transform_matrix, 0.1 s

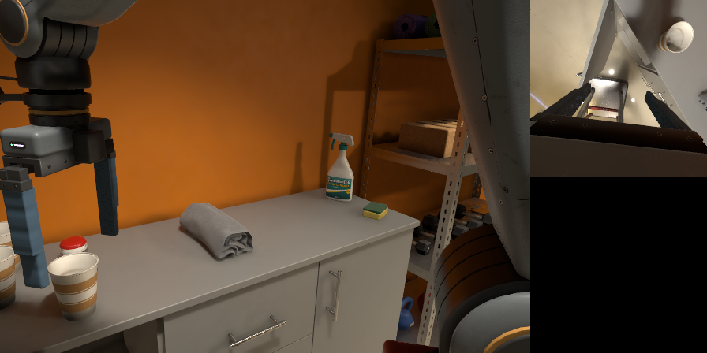R 506 -98 1117, 0 0 -100, 0 -100 0, 128. Camera 190 274 1349, 17 -94 -28, -98 -19 3
matrix: 1.000 0.000 0.000 0.506 0.000 -1.000 0.000 -0.098 0.000 0.000 -1.000 1.117; gripper: 0.128

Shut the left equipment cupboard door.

stay
